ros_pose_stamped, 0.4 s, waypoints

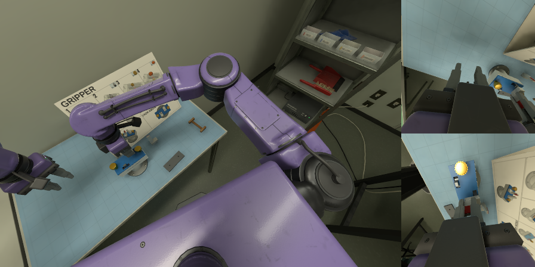R 418 128 133, 0 0 -100, 96 28 0, 15. L 396 339 153, 0 -1 -100, 52 -86 0, 33. Camera 110 -29 627, 45 -22 -87, -44 -90 0
right_pose: {position: {x: 0.4180, y: 0.1284, z: 0.1330}, orientation: {x: 0.601, y: 0.800, z: 0.001, w: 0.000}}
right_gripper: {position: 0.0152}
left_pose: {position: {x: 0.3962, y: 0.3391, z: 0.1533}, orientation: {x: 0.963, y: 0.269, z: 0.000, w: 0.003}}
left_gripper: {position: 0.0334}

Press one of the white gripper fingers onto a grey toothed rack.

right_pose: {position: {x: 0.4189, y: 0.1302, z: 0.1230}, orientation: {x: 0.601, y: 0.800, z: 0.001, w: 0.000}}
right_gripper: {position: 0.0003}
left_pose: {position: {x: 0.3962, y: 0.3386, z: 0.1535}, orientation: {x: 0.963, y: 0.269, z: 0.000, w: 0.003}}
